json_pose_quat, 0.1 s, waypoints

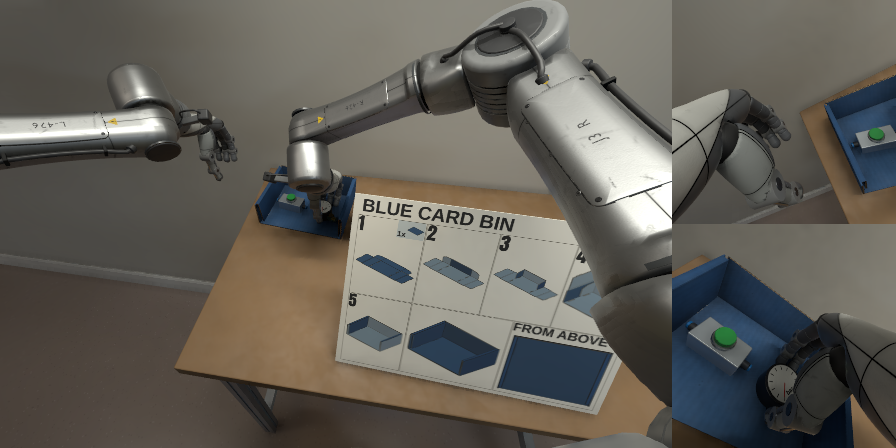R 691 -62 863, 0 0 -100, 91 -42 0, 52, tips 13 14 134, 26 82 136, 7 82 136, -11 77 131. L 739 151 983, -5 -13 -99, -97 23 2, 54, tips 13 -16 134, 25 -86 135, 6 -86 135, -11 -86 132. Base. Head -9 47. Camera 136 -11 1406, 67 -10 -73, -15 -99 0
{"right": {"position": [0.691, -0.062, 0.863], "rotation": [0.001, 0.843, 0.537, 0.000], "gripper": 0.052, "thumb": [0.013, 0.014, 0.134], "index": [0.026, 0.082, 0.136], "middle": [0.007, 0.082, 0.136], "ring": [-0.011, 0.077, 0.131]}, "left": {"position": [0.739, 0.151, 0.983], "rotation": [0.062, 0.620, -0.781, 0.034], "gripper": 0.054, "thumb": [0.013, -0.016, 0.134], "index": [0.025, -0.086, 0.135], "middle": [0.006, -0.086, 0.135], "ring": [-0.011, -0.086, 0.132]}, "base": [0.000, 0.000, 0.000], "head": [-0.151, 0.820]}

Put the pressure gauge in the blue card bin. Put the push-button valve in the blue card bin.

{"right": {"position": [0.691, -0.062, 0.865], "rotation": [0.001, 0.847, 0.532, 0.000], "gripper": 0.057, "thumb": [0.012, 0.015, 0.134], "index": [0.026, 0.087, 0.136], "middle": [0.006, 0.087, 0.136], "ring": [-0.011, 0.087, 0.131]}, "left": {"position": [0.739, 0.151, 0.982], "gripper": 0.053, "middle": [0.006, -0.085, 0.135], "ring": [-0.011, -0.087, 0.132]}, "head": [-0.147, 0.815]}
